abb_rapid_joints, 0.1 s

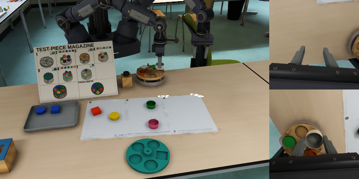R joints -49 79 7 53 -21 65 -7, 408 270 132, 1 0 -100, 94 -34 1, 47. L joints 27 33 -9 83 -15 54 -47, 450 491 170, -1 0 -100, -35 -94 0, 49. Torso joints 529. Base. Camera 1547 -141 722, -83 19 -53, 24 97 -3
T_ROB_R: MoveAbsJ [-49.5,79.1,6.5,53.2,-21.0,64.9,-6.5], vmax, fine, tool0;
T_ROB_R: g_MoveTo 47.2;
T_ROB_L: MoveAbsJ [27.2,32.8,-8.6,83.0,-14.8,54.2,-46.5], vmax, fine, tool0;
T_ROB_L: g_MoveTo 49.5;
Set_torso [529.3];
Set_base [0.0,0.0,0.0];

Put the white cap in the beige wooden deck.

T_ROB_R: MoveAbsJ [-52.6,79.0,6.3,56.3,-20.2,62.6,-1.1], vmax, fine, tool0;
T_ROB_R: g_MoveTo 42.7;
T_ROB_L: MoveAbsJ [27.2,32.8,-8.6,82.9,-14.8,54.2,-46.5], vmax, fine, tool0;
